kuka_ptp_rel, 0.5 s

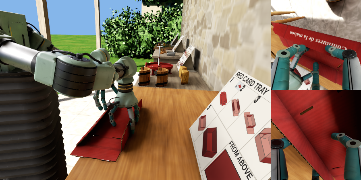R joints 75 35 -88 96 -137 101 111, 518 -177 799, 4 -1 -100, -16 99 -2, 96, tips 0 -56 146, 46 29 146, -50 27 146. L joints 52 14 -59 108 -155 105 145, 446 -72 841, 9 -48 -87, -19 85 -48, 63, tips 0 37 146, 35 -20 147, -35 -20 147. Torso joints 330. Base. Camera 392 -881 1187, 21 93 -31, 98 -21 1

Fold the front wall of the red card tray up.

R: PTP_REL {A1 0.04, A2 0.06, A3 -0.01, A4 0.27, A5 -0.08, A6 0.08, A7 0.17}
R: GRIP(99.0)
R: SET_index({index_x 3.6, index_y -0.9, index_z -0.1})
R: SET_middle({middle_x 1.3, middle_y 0.5, middle_z 0.0})
L: PTP_REL {A1 -0.65, A2 2.97, A3 -0.59, A4 10.31, A5 -1.70, A6 4.14, A7 4.87}
L: GRIP(61.2)
L: SET_thumb({thumb_x 0.0, thumb_y 2.6, thumb_z 1.6})
